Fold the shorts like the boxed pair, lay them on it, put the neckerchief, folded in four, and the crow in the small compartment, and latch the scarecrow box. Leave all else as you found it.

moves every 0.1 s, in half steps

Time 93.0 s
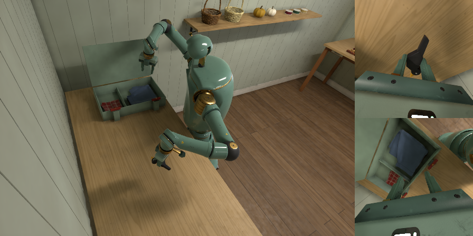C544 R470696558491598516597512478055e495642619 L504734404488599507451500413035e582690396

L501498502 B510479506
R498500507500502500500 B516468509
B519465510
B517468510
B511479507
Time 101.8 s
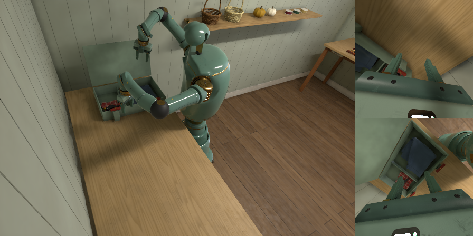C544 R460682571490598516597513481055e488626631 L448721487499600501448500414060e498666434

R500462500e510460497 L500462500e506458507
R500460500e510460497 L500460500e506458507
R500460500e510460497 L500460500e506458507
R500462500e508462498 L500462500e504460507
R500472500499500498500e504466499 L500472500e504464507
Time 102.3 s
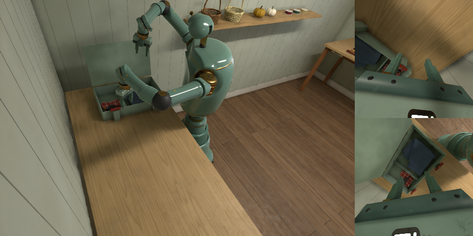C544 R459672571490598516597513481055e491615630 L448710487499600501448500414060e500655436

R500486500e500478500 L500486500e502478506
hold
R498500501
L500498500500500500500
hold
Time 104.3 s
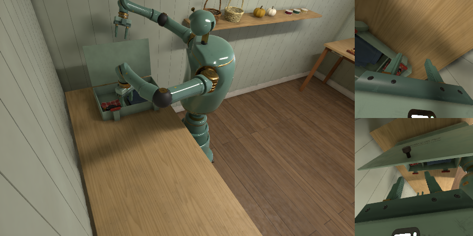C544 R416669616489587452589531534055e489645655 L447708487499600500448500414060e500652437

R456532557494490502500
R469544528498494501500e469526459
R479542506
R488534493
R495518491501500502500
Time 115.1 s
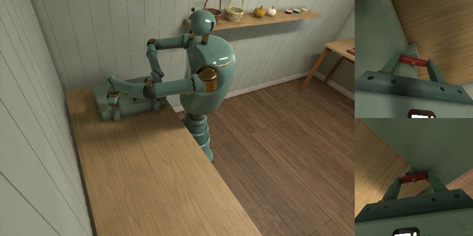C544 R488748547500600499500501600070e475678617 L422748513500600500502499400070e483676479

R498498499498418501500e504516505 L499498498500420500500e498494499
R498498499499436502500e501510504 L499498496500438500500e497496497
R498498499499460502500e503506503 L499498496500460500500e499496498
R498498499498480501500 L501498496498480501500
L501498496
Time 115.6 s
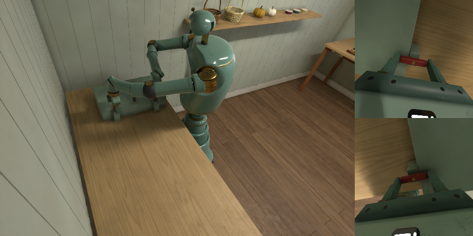C544 R488748547500600499453501588070e476680618 L422748514500600500547499412070e483675479

L501498496500496500500
hold
hold
R499498498501498502514 L499498496500498500514
hold
R499498498500498500508
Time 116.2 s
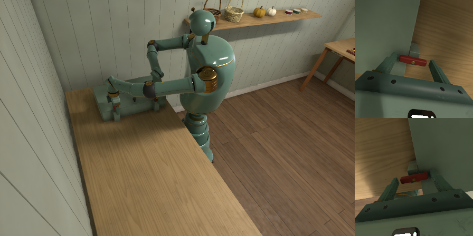C544 R487748547500600499452501588084e476680618 L422748513500600500548499412084e483675479

R500498500
R501492502500500500506 L502492501498498501508
R502472501 L502474499
R502452499 L502452499500500500500
R501434504 L505432496
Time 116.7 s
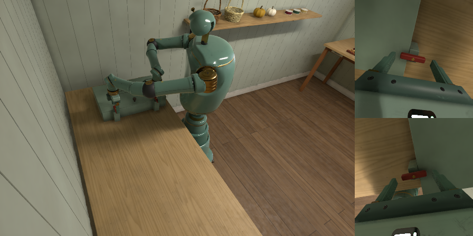C544 R487742547500600498452501587092e475676618 L422743513500600499549499413092e483672477

R501426510500502500500 L516424489500504500500
R500428523500506500500 L536428473500506500500
R502434535500510500500 L554434457500508500500
R502438543500510500500 L566440447501510498500
R500444544502510499500 L568446447501512498500
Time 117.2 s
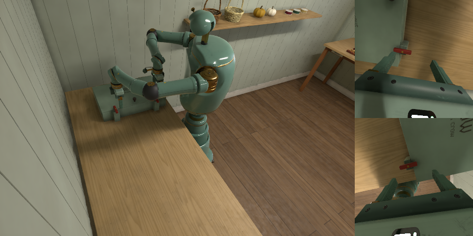C544 R487724554499600498457502590092e474661626 L432724505499600499544500410092e487661458

R499458534502508499500 L553458460499510498500
R500474521501506498500 L534472473
R499488511 L518488489
L505496496
hold
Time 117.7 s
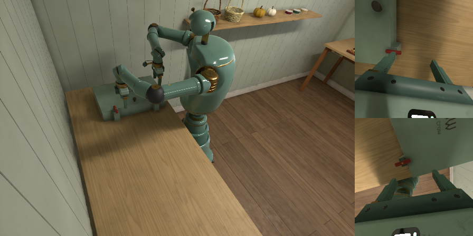C544 R487718559500600498461502592092e475656631 L440718499499600499540500408092e492656448

hold
hold
hold
hold
hold
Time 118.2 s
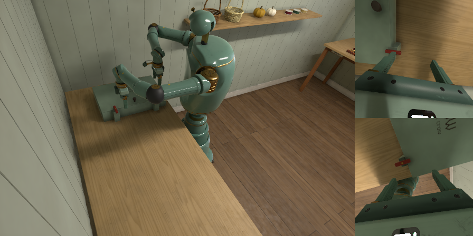C544 R487718559500600498461502592092e475656631 L440718499500600499540499408092e491656448

hold
hold
hold
hold
hold
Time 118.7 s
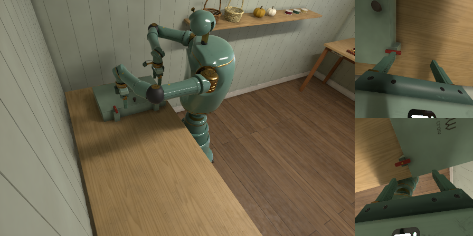C544 R487718559500600498461501592092e475656631 L440718499500600499540499408092e491656448

done
